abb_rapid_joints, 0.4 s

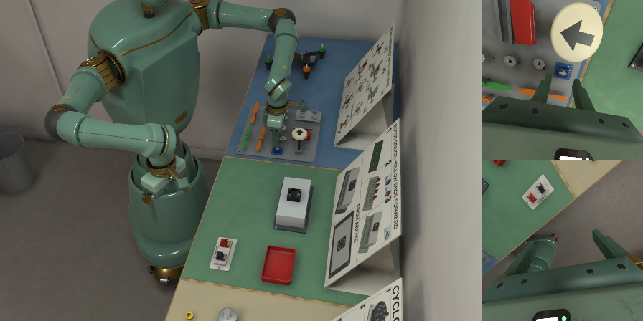R joints 121 57 -105 75 -120 119 156, 539 -435 1067, 0 0 -100, 0 -100 0, 110. L joints 104 19 -107 86 122 -89 116, 523 76 910, 0 0 -100, 41 -91 0, 40. Torso joints 294. Base. Camera 1234 -984 2006, -46 56 -68, 80 60 -4
T_ROB_R: MoveAbsJ [120.9,57.5,-104.9,75.2,-120.0,119.0,156.5], vmax, fine, tool0;
T_ROB_R: g_MoveTo 110.0;
T_ROB_L: MoveAbsJ [104.1,19.0,-107.4,85.9,122.3,-89.0,116.0], vmax, fine, tool0;
T_ROB_L: g_MoveTo 40.2;
Set_torso [294.4];
Set_base [0.0,0.0,0.0];

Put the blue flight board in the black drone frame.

T_ROB_R: MoveAbsJ [120.8,57.4,-104.9,75.1,-120.0,118.9,156.4], vmax, fine, tool0;
T_ROB_L: MoveAbsJ [102.9,18.8,-107.7,85.3,120.9,-88.0,116.0], vmax, fine, tool0;
T_ROB_L: g_MoveTo 36.2;
Set_base [0.2,-0.1,0.0];
